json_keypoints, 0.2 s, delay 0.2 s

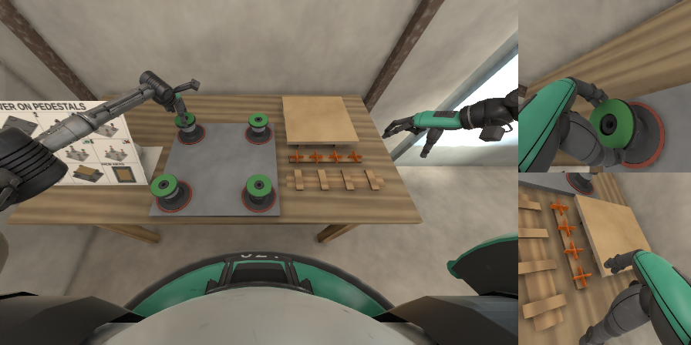R 464 -465 156, 0 0 -100, 71 70 0, 96, tips 15 -12 123, 24 106 124, 6 106 126, -10 40 66, -21 39 59. L 654 304 98, -1 -1 -100, -94 -33 1, 73, tips 16 -5 125, 24 -95 127, 6 -92 125, -10 -43 56, -22 -42 51. Base. Head 0 55. Camera 97 0 577, 52 0 -85, 0 -100 0
{"right": {"points": [463.8, -465.6, 275.5, 422.6, -506.1, 155.4, 504.9, -424.4, 155.6], "thumb": [15.0, -12.3, 123.0], "index": [23.6, 106.1, 124.1], "middle": [6.2, 106.4, 125.7], "ring": [-10.0, 40.0, 65.8], "little": [-21.3, 39.2, 59.4]}, "left": {"points": [655.8, 305.1, 217.6, 610.4, 288.7, 98.3, 698.3, 319.9, 97.0], "thumb": [15.5, -5.0, 124.9], "index": [23.6, -94.6, 127.1], "middle": [6.3, -92.1, 125.4], "ring": [-9.8, -42.7, 55.6], "little": [-21.6, -41.6, 50.5]}, "base": [0.0, 0.0, 0.000], "head": [0.000, 0.959]}

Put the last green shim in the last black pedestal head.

{"right": {"points": [463.7, -465.7, 275.5, 422.5, -506.2, 155.4, 504.8, -424.4, 155.6], "thumb": [15.0, -11.5, 123.4], "index": [23.6, 106.3, 124.1], "middle": [6.1, 106.6, 125.6], "ring": [-10.1, 39.9, 65.2], "little": [-21.2, 39.3, 59.4]}, "left": {"points": [655.7, 304.3, 213.2, 617.3, 290.4, 93.7, 691.5, 316.8, 92.7], "thumb": [14.6, -14.0, 124.8], "index": [23.6, -94.2, 127.2], "middle": [6.2, -83.6, 124.9], "ring": [-9.9, -42.9, 55.3], "little": [-21.3, -41.6, 50.5]}, "base": [0.1, -0.1, 0.000]}
